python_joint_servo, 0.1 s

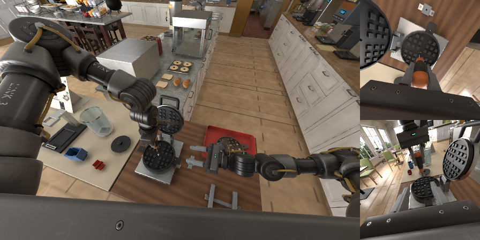R joints 52 49 -105 133 10 -15 -137, 343 -33 1098, 25 93 -28, 97 -25 0, 54. L joints 105 17 -118 128 -64 -3 -77, 397 142 1096, 2 1 -100, -100 7 -2, 29. Torso joints 921. Base. Camera 125 4 1611, 62 4 -78, 6 -100 0
right.servo_j([0.901, 0.857, -1.828, 2.324, 0.168, -0.261, -2.383])
right.gripper.move(0.054)
left.servo_j([1.831, 0.297, -2.052, 2.236, -1.117, -0.058, -1.344])
left.gripper.move(0.029)
torso.move(0.921)
base.move(0.000, 0.000, 0.000)

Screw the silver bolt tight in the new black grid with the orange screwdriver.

right.servo_j([0.902, 0.856, -1.827, 2.324, 0.167, -0.261, -2.381])
left.servo_j([1.824, 0.312, -2.052, 2.241, -1.111, -0.071, -1.931])
left.gripper.move(0.000)
